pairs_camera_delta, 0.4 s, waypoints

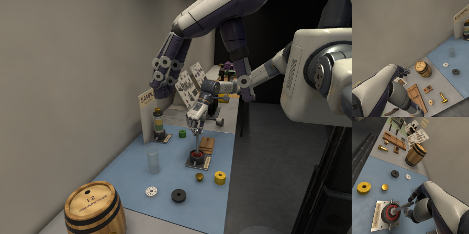R 102 72 864, 2 92 40, -74 28 -61, 9, tips 15 30 124, 15 64 126, 7 44 74, -10 41 65, -22 40 59. L 42 -39 262, 4 91 42, 94 11 -32, 96, tips 15 12 123, 21 -106 124, 4 -106 125, -13 -107 122, -28 -104 102. Base. Camera 608, -4 -91 -42

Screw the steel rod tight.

R: position x=+0 y=+2 z=+2 rotation rx=+0.5 ry=+0.1 rz=-0.1 grip=+1 thumb thumb_x=+0 thumb_y=+0 thumb_z=+0 index index_x=+0 index_y=+0 index_z=+0 middle middle_x=+0 middle_y=+0 middle_z=-1 ring ring_x=+0 ring_y=-1 ring_z=+1 little little_x=+0 little_y=+0 little_z=+0 | L: position x=+0 y=+0 z=+0 | base forward=+0 left=+0 turn_left=+0.0
